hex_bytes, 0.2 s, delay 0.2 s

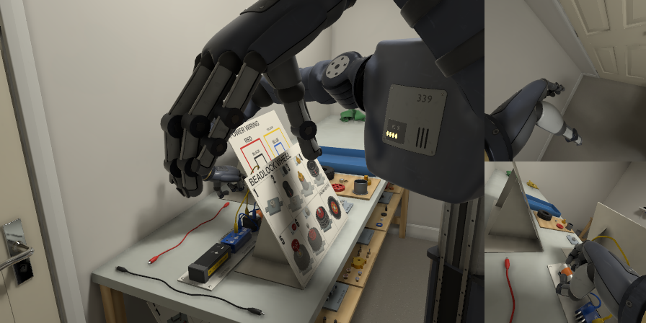R -51 493 1205, 20 93 30, 89 -31 35, 12, tips 17 28 107, 17 66 107, 7 43 74, -10 41 66, -21 39 60. L 3 98 311, 0 100 0, 89 0 45, 96, tips 15 12 123, 21 -106 124, 4 -106 125, -13 -107 122, -28 -104 102. Camera 600, -1 31 95, 100 4 0

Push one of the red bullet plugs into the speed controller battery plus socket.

86881B83E7D287A62BDF5800800800800800800800800800800800800800800800800800800800800800000800800800800800800800800800800800800800800800
